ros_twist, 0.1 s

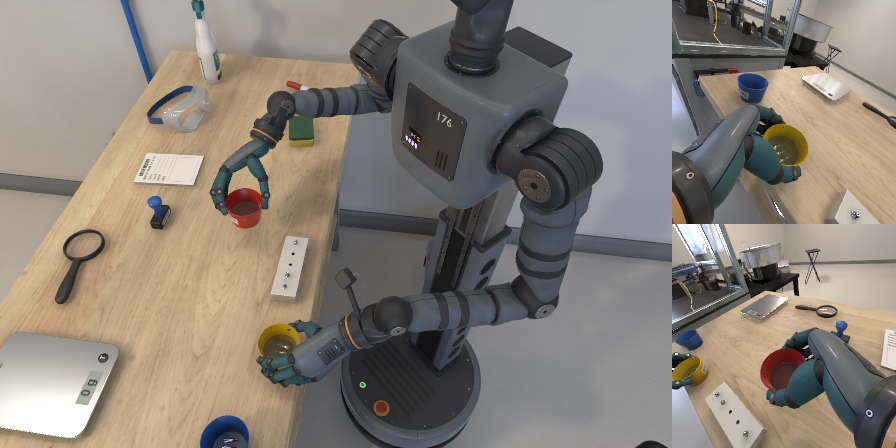R 340 -259 973, 32 65 -69, 91 -41 5, 64, tips 16 8 124, 21 87 125, 4 87 125, -13 84 122, -27 83 109. L 436 9 902, 27 -75 -60, -94 -34 0, 65, tips 15 -7 124, 21 -88 125, 4 -87 125, -13 -83 122, -27 -84 109. Camera 604 402 1718, -39 -52 -76, -80 60 0

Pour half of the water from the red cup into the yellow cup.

right_twist: {linear: {x: -0.121, y: -0.166, z: -0.029}, angular: {x: 0.11, y: 0.01, z: -0.70}}
right_gripper: {position: 0.050}
right_thumb: {thumb_x: 0.000, thumb_y: 0.000, thumb_z: 0.000}
right_index: {index_x: 0.000, index_y: 0.000, index_z: 0.000}
right_middle: {middle_x: 0.000, middle_y: 0.000, middle_z: 0.000}
right_ring: {ring_x: 0.000, ring_y: 0.000, ring_z: 0.000}
right_little: {little_x: 0.000, little_y: 0.000, little_z: 0.000}
left_twist: {linear: {x: 0.000, y: 0.000, z: 0.000}, angular: {x: 0.00, y: 0.00, z: 0.00}}
left_gripper: {position: 0.050}
left_thumb: {thumb_x: 0.000, thumb_y: 0.000, thumb_z: 0.000}
left_index: {index_x: 0.000, index_y: 0.000, index_z: 0.000}
left_middle: {middle_x: 0.000, middle_y: 0.000, middle_z: 0.000}
left_ring: {ring_x: 0.000, ring_y: 0.000, ring_z: 0.000}
left_little: {little_x: 0.000, little_y: 0.000, little_z: 0.000}
